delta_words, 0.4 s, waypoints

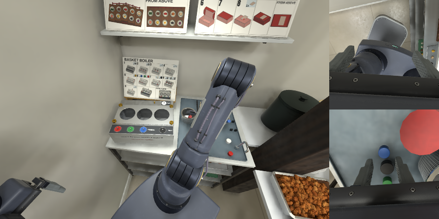R 228 690 434, 0 100 -1, 23 1 97, 41. L -312 386 -3, 0 100 0, 40 0 92, 110. Base. Head -47 48. Camera 768, 0 74 67, 100 0 0

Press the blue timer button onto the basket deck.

R left 1 down 11 tipaway 0 L right 0 B500500500
